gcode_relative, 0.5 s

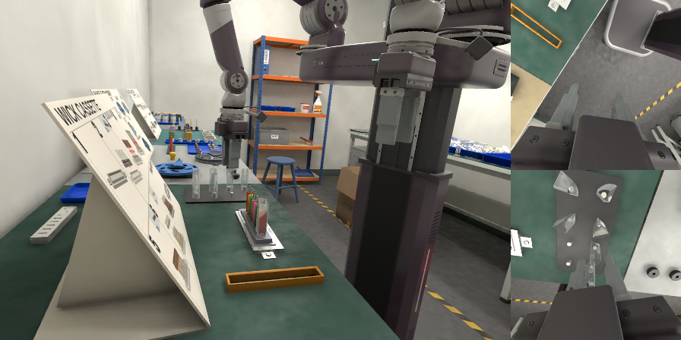R 298 -260 90, 0 0 -100, -5 -100 0, 28. L 267 191 232, 0 0 -100, -100 -8 0, 50. Base. Camera 746 456 284, -58 -78 -24, -81 59 6

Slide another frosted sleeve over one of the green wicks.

T1 G91 G1 X-0.2 Y-0.8 Z-16.8
